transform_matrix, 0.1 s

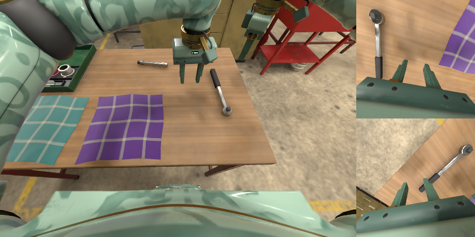R 614 -245 122, 0 0 -100, -87 50 0, 41. L 507 -42 97, 0 1 -100, -8 100 1, 42. Base. Head 0 60. Camera 187 -1 382, 50 0 -87, 0 -100 0
right matrix: -0.496 -0.868 -0.002 0.614 -0.868 0.496 0.003 -0.245 -0.001 0.003 -1.000 0.122; gripper: 0.041
left matrix: -0.997 -0.078 0.000 0.507 -0.078 0.997 0.005 -0.042 -0.001 0.005 -1.000 0.097; gripper: 0.042
base: 0.000 0.000 0.000
head: -0.001 1.051

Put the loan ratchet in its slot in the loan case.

right matrix: -0.496 -0.868 -0.002 0.614 -0.868 0.496 0.002 -0.244 0.000 0.003 -1.000 0.122
left matrix: -0.997 -0.078 0.000 0.507 -0.078 0.997 0.004 -0.041 -0.001 0.004 -1.000 0.097
base: 0.000 -0.036 -0.002
